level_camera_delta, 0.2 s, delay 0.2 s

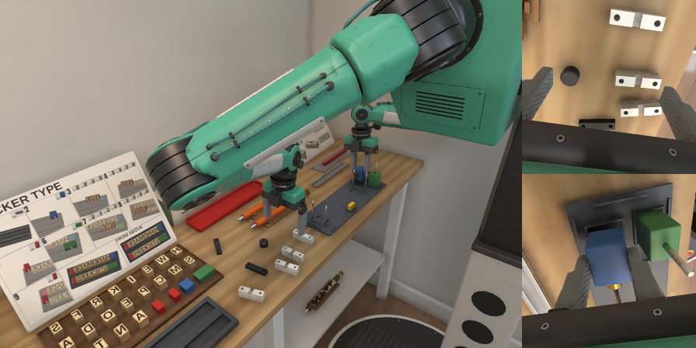R 335 628 1128, 3 99 -14, 74 -12 -66, 38. L 37 602 792, 0 100 1, 74 0 -67, 110. Base. Camera 694, -2 49 87, 100 5 0

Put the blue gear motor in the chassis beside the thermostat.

R499508500500500501489 L500500500500500500500 B500500500
